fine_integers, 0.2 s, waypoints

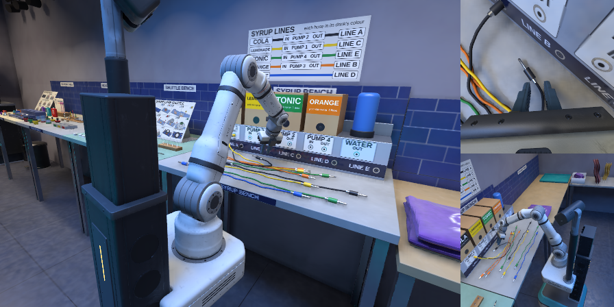R 636 153 55, 27 42 -87, 84 -54 0, 23. Base. Camera -331 -458 348, 72 64 -27, 67 -74 4
63647,15314,5537,-24722,-13437,-6635,2347,0,0,0

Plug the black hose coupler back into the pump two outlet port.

63758,16111,5512,-23902,-14519,-6411,2347,-9,0,3
